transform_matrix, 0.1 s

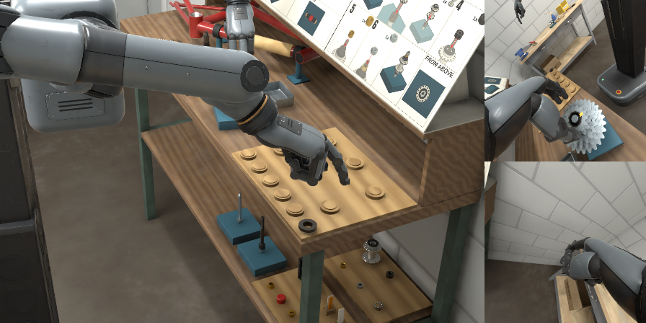R 378 -388 363, 9 -3 -100, 94 -34 9, 0, tips 35 77 95, 30 110 121, 6 40 65, -13 38 60. L 448 420 175, 0 -1 -100, 5 100 -1, 66, tips 17 -5 124, 27 -88 125, 6 -88 125, -13 -40 66. Base. Camera 53 -1368 1094, 19 81 -56, 97 -22 0
right matrix: 0.339 0.937 0.085 0.378 0.941 -0.337 -0.028 -0.388 0.002 0.090 -0.996 0.363; gripper: 0.000; thumb: 0.035 0.077 0.095; index: 0.030 0.110 0.121; middle: 0.006 0.040 0.065; ring: -0.013 0.038 0.060
left matrix: -0.999 0.051 0.000 0.448 0.051 0.999 -0.007 0.420 0.000 -0.007 -1.000 0.175; gripper: 0.066; thumb: 0.017 -0.005 0.124; index: 0.027 -0.088 0.125; middle: 0.006 -0.088 0.125; ring: -0.013 -0.040 0.066
base: 0.000 0.000 0.000

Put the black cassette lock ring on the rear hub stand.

right matrix: 0.339 0.937 0.085 0.378 0.941 -0.337 -0.028 -0.388 0.003 0.090 -0.996 0.363; thumb: 0.035 0.077 0.094; index: 0.029 0.110 0.120
left matrix: -1.000 -0.023 0.003 0.452 -0.023 1.000 -0.001 0.393 -0.003 -0.001 -1.000 0.179; ring: -0.013 -0.041 0.066
